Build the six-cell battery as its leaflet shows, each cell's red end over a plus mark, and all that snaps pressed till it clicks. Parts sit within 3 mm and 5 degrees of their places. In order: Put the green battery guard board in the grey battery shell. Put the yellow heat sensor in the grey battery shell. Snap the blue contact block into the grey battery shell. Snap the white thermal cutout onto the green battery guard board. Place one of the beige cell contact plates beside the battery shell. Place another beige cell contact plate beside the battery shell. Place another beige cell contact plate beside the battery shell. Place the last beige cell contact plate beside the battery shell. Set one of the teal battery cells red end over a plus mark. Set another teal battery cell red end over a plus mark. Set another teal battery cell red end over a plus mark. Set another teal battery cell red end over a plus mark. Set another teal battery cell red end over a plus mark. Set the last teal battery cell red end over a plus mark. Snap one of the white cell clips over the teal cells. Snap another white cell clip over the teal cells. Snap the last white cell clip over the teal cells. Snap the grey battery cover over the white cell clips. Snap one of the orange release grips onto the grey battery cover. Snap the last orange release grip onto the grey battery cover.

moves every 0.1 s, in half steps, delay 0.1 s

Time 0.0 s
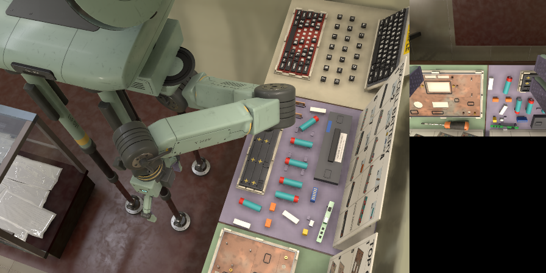C561 R449732341500600500532500595120e517713384

hold
R500506500
R500520500e500518500
R500536500e500536500
R500546500e500546500
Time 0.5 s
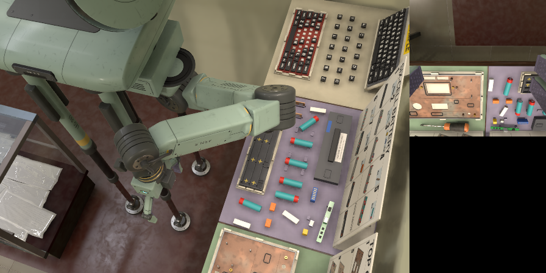C561 R449737341500600500532500595120e517717384

R500548500e502546499
R500544500e502542499
R500536500e500536500
R500522500e496528502
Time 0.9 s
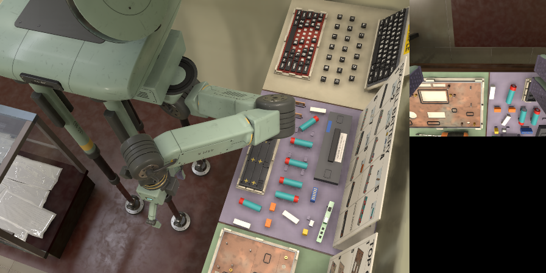C561 R449746341500600500532500595120e517726384

hold
hold
hold
hold
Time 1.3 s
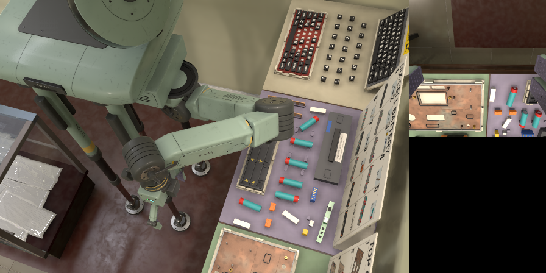C561 R449747341500600500532500595120e517728384

hold
R517504499500494500460
R537508499500488500460
R568514495500478500460e534494559
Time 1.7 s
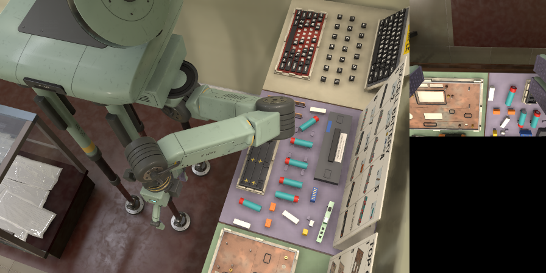C561 R453748341500600500528500596113e519729386

R594522494500466500460e544496581
R612528495500456500460
R622536493500448500460
R620540494500444500460
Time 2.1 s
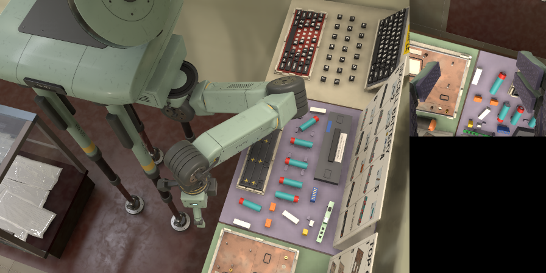C561 R476754340499600500497500600079e528731403

R623542495499442498460
R625542494499442498460e519498575
R622540493499442498460e509486568
R623540495501442497500e509498553
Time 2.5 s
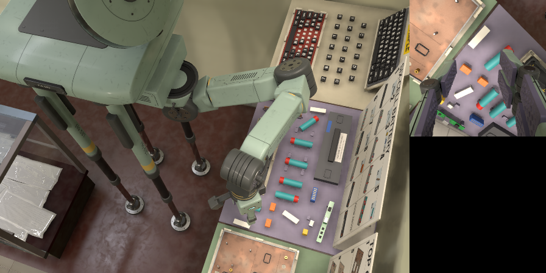C561 R503763339499600500454500589042e533732419

R623542495500442500500
R624542492499442498500
R619536492499446498500
R613530492499452498500
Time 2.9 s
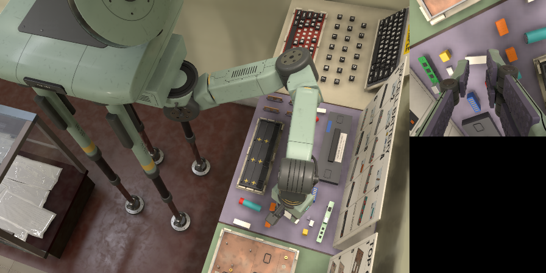C561 R530772338499600500421499562020e535736424

R605526494499460498500
R576516494499474498500
R546510494499486498500
R520504495499494498500
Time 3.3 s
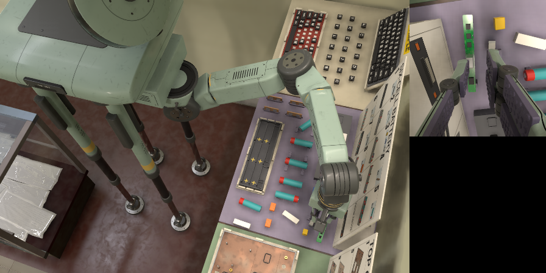C561 R547776337499600500410499543020e536738424

R505500498
hold
hold
hold
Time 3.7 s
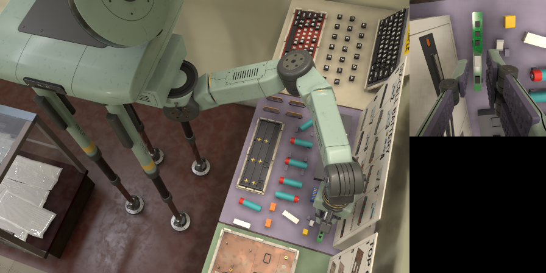C561 R548776337500600500409500542020e536738424

R500500500
R500508500
R502522499
R502528499
R500524500
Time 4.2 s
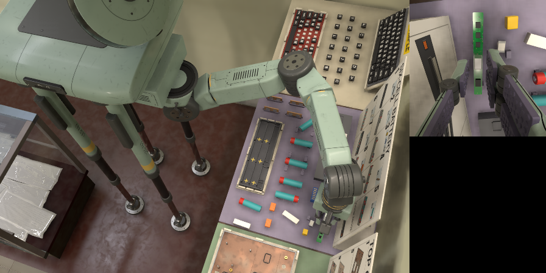C561 R548780337500600500409500542020e536739424

R500514500
hold
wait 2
R500500500500500500479
hold
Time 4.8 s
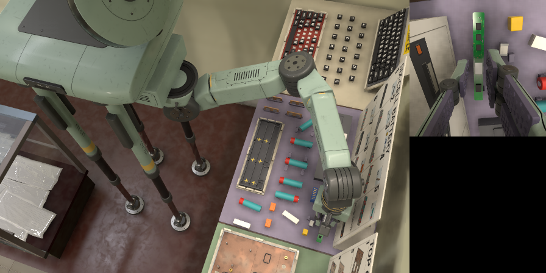C561 R548782337500600500409500542020e537740424

hold
hold
hold
hold
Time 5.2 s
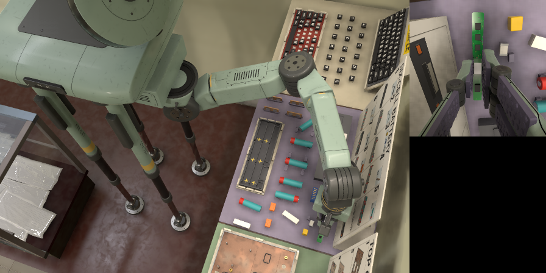C561 R548782337500600500409500542009e537740424

hold
hold
R500492500
R500478500
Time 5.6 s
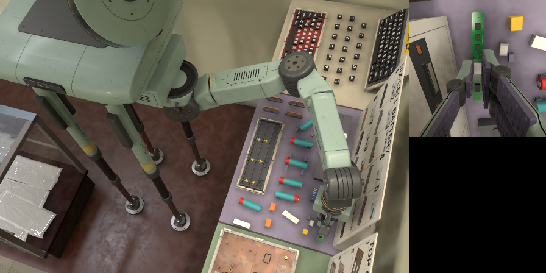C561 R548781337500600500409500542009e536740424

R494474507
R489484518502498499500
R480494542
R468498570500498500500
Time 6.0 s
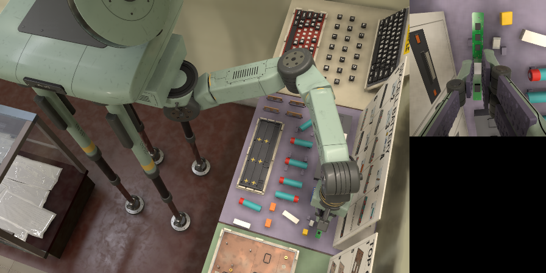C561 R546778342500600501409500541009e536738429

R457500590498496501500
R452500601501494502500
R449500605501494502500
R449500605501494502500
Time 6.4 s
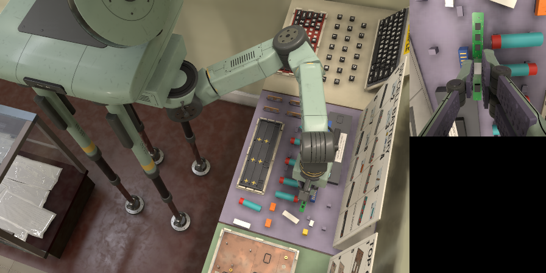C561 R535778363501600499408502538009e533738451

R447500605502494504500
R446500608503494503500
R449500605503496503500
R453500599501496502500e446502595
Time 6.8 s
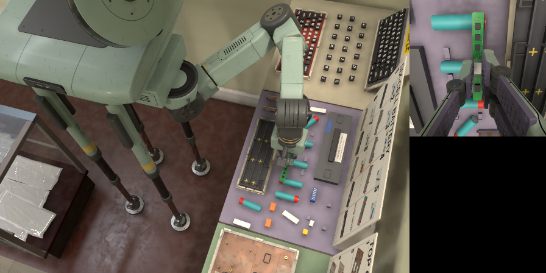C561 R525778382501600500406501535009e528739468

R461502579501496502500e442488581
R473506552e460494551
R486508528e481504526
R497508512
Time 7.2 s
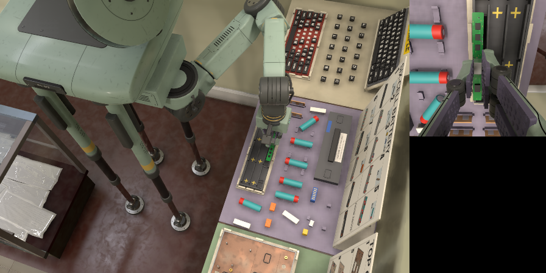C561 R517779398501600500405501533009e516739486

R499506503
hold
hold
hold
R500500500501500502500
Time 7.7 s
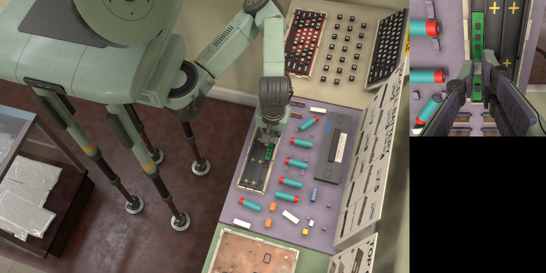C561 R517779398500600500405500533009e516739486

R500502500500498504500
R500506500
R500508500499500503500
R500510500
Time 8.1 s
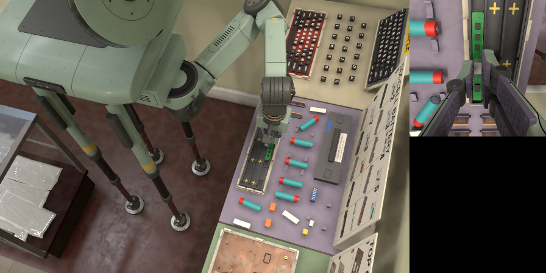C561 R517780398498600500405498532009e516740486

R500512500
R500512500
R500510500
hold
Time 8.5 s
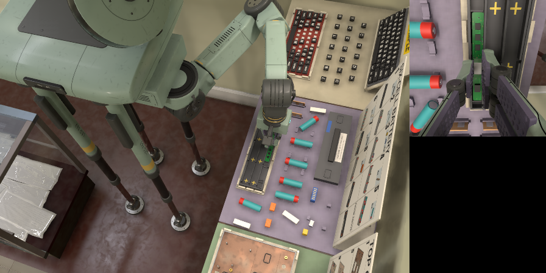C561 R517783398497600500405498532009e517742486

hold
R500502500500500500515
R500502500500500500507
hold
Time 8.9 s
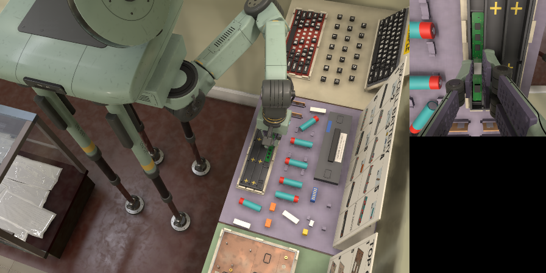C561 R517783398498600500405498532015e517742486

hold
R502496499
R502482499
R500472496
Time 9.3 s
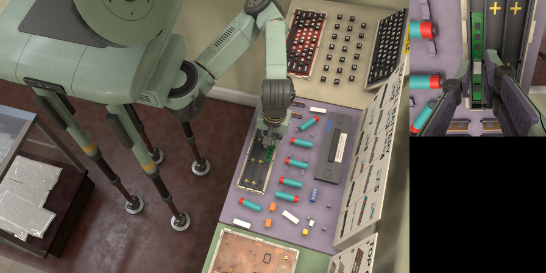C561 R517782398497600500405498532016e517741486

R503476483
R508486465500500500505
R515494436
R520500409
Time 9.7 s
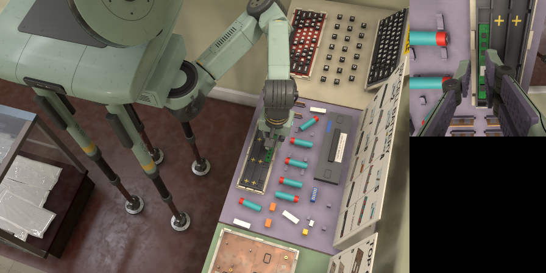C561 R519778390497600500405498532021e521736478

R525502392499500498500
R527500385
R526500383499498498500
R527500385498498496500
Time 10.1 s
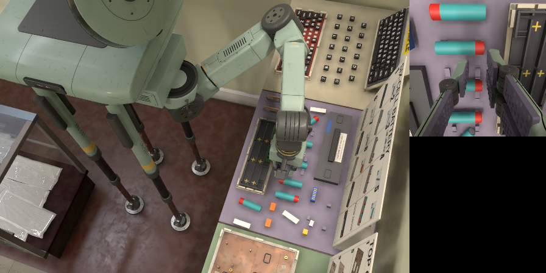C561 R525778366498600501405498531021e530731455

R528500382
R528500382498500496500
R525500392
R522500400
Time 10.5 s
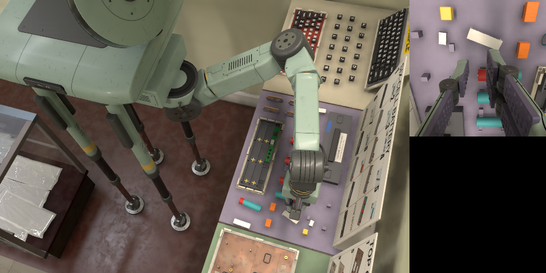C561 R531778340499600501405499531021e533730429

R517500431
R511500457
R505500482
hold
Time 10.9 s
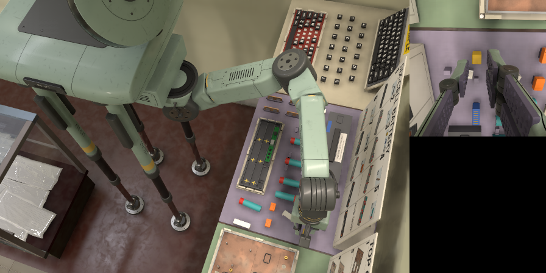C561 R534778330499600500405499531021e532731419

hold
R500500500
R500504500
R500516500500502500500
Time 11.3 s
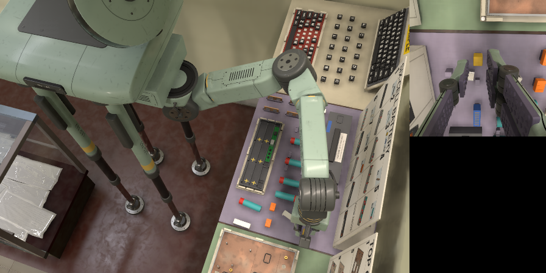C561 R534778330500600500405500531021e532731419

R502528499
R502528499500502500500
R500518500
hold
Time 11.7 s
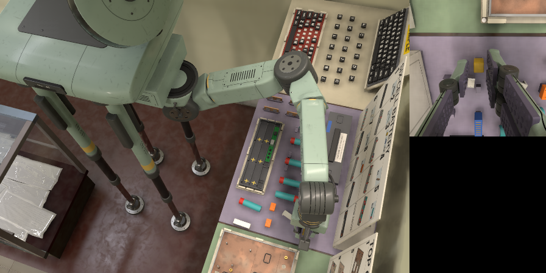C561 R534783330500600500405500533021e533733419

hold
R500500500500500500485
hold
hold
hold
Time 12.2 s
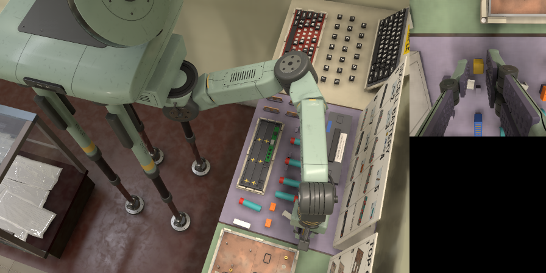C561 R534783330500600500405500533015e533733420

hold
hold
hold
R500490500
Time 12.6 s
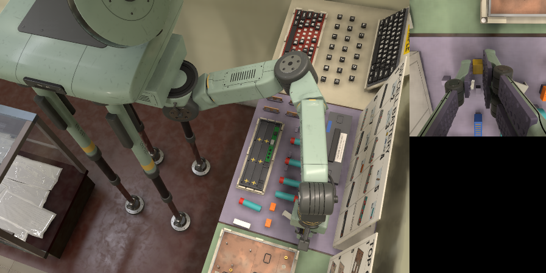C561 R534783330500600500405500533012e533733420

R500474500
R495468509
R485478520
R467490544e506506537
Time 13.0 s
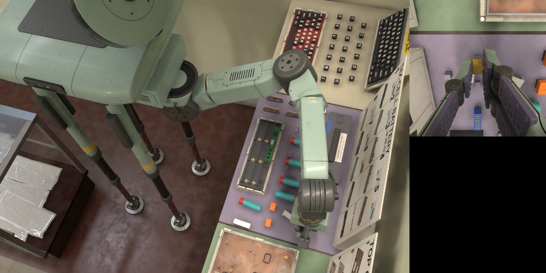C561 R534779330500600500405500533012e533731420

R447496568e511518559
R435498584e507510574
R430498591
R430500591
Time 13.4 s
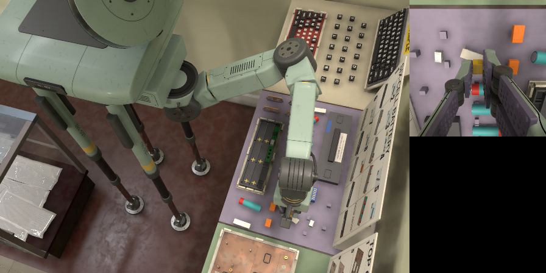C561 R521777346501600499405501533012e533732437

R432502588
R445504573
R463508550
R479510527
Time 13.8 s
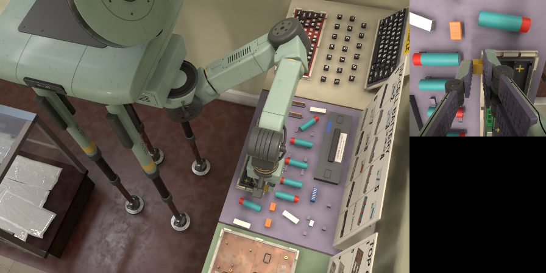C561 R508778363501600499405501533012e531732450

R491512509
R498508501
hold
hold
